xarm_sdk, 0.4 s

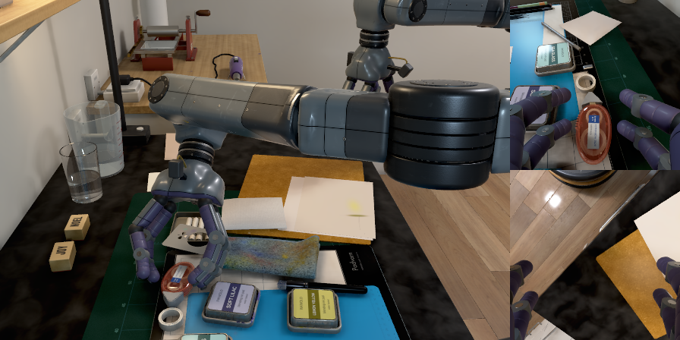R 613 67 851, 0 0 -100, 0 100 0, 151, tips 22 -87 176, 22 87 176, -22 87 176, -22 -87 176. L 586 649 791, -40 63 -67, 86 51 -3, 60, tips 22 39 176, 22 -40 176, -22 -40 176, -22 39 176. Camera 113 980 1267, 60 -65 -47, -74 -68 0
right.set_servo_cartesian([613.0, 67.4, 851.3, -180.0, 0.0, -180.0])
right.set_gripper_position(850)
right.move_thumb(22.1, -87.4, 176.0)
right.move_index(22.1, 87.2, 176.1)
right.move_middle(-22.1, 87.2, 176.1)
right.move_ring(-22.1, -87.2, 176.1)
left.set_servo_cartesian([586.3, 648.6, 791.5, -177.8, -48.3, 119.4])
left.set_gripper_position(336)
left.move_thumb(22.2, 39.4, 176.2)
left.move_index(22.1, -39.6, 176.0)
left.move_middle(-22.1, -39.8, 175.9)
left.move_ring(-22.1, 39.5, 175.9)

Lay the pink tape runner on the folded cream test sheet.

right.set_servo_cartesian([613.0, 67.6, 851.3, -180.0, 0.0, -180.0])
left.set_servo_cartesian([585.6, 648.2, 788.1, -177.9, -48.2, 119.4])
left.set_gripper_position(338)
left.move_thumb(22.2, 40.1, 176.1)
left.move_index(22.1, -39.7, 176.0)
left.move_middle(-22.1, -39.9, 175.9)
left.move_ring(-22.1, 39.6, 175.8)
